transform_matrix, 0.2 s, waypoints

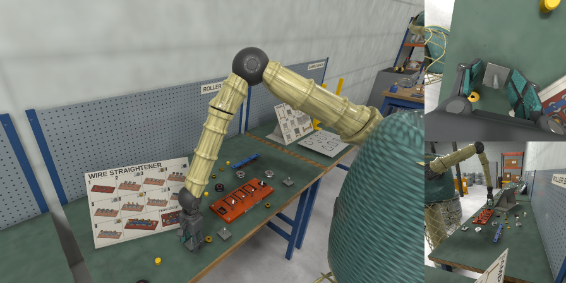R 642 82 26, 0 0 -100, 97 -25 0, 64. Base. Camera 290 603 808, 41 -79 -46, -88 -47 2
matrix: 0.247 0.969 0.001 0.642 0.969 -0.247 -0.002 0.082 -0.002 0.001 -1.000 0.026; gripper: 0.064
base: 0.000 0.000 0.000

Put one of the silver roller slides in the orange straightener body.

matrix: 0.255 0.967 0.002 0.642 0.967 -0.255 -0.002 0.083 -0.001 0.003 -1.000 0.027; gripper: 0.035
